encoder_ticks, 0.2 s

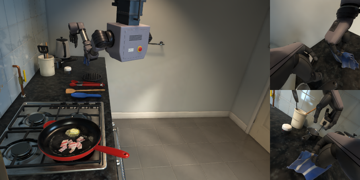R joints 46 -18 75 30 -96 -42, 620 19 130, -5 23 -97, 42 89 19, 0, tips 14 40 122, 21 53 123, 5 44 63, -12 43 56, -28 40 51. L joints 48 -15 89 1 -103 -18, 637 126 210, 0 0 -100, -89 45 0, 25, tips 15 -19 124, 23 -74 126, 5 -43 74, -11 -40 66, -27 -38 59. Torso joints 656. Base. Camera -1137 962 695, 65 -63 -43, -66 -75 10
2570,1843,2900,2388,956,1574,0,14,40,122,21,53,123,5,44,63,-12,43,56,-28,40,51,2599,1879,3065,2064,871,1841,25,15,-19,124,23,-74,126,5,-43,74,-11,-40,66,-27,-38,59,656,0,0,2048

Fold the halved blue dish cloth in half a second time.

2571,1845,2898,2397,956,1575,0,16,50,118,20,42,118,5,44,63,-12,43,56,-28,40,51,2599,1879,3065,2063,872,1841,25,16,-18,124,23,-74,126,5,-43,74,-12,-40,66,-27,-38,59,656,0,0,2048
